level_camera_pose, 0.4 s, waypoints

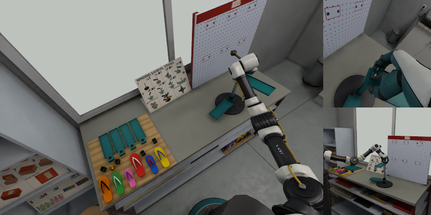R 421 719 767, -15 97 19, 77 -1 64, 34, tips 15 21 124, 25 70 125, 7 70 125, -10 42 56, -22 42 51. Base. Camera 1025, -10 79 60, 99 12 0
R605680442485597519577499564034t500500500i500500500m500500500r500500500l500500500 B500500500

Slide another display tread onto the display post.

R605690441477593529577499564019t505538485i497481494m498480491r500499501
